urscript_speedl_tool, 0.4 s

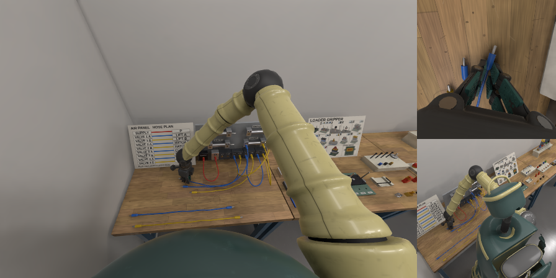R -141 792 473, -6 100 2, 28 0 96, 12. Head 6 43. Camera 812, 0 68 73, 100 0 0

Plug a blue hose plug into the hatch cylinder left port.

speedl(in_tool([0.001, -0.003, -0.087, 0.00, 0.00, 0.02]), a=5)
rq_move(255)
set_head([0.00, 0.00])
